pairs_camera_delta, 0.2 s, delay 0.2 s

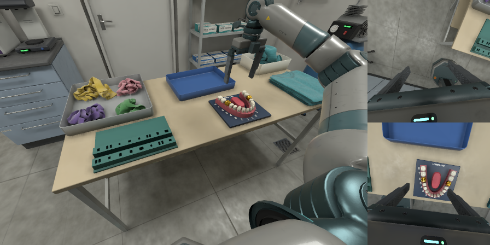R 257 -208 686, -1 71 70, 93 -25 26, 128. L -553 137 222, 0 72 69, 68 -50 53, 128. Base. Head -28 44. Camera 518, 0 -72 -69

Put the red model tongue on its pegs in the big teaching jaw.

R: position x=-49 y=-3 z=-31 rotation rx=-0.2 ry=+0.0 rz=-0.1 | L: position x=+0 y=+0 z=+0 rotation rx=+0.1 ry=+0.1 rz=-0.1 | base forward=+0 left=+0 turn_left=+0.0 | head pan=+0.1 tilt=+0.0
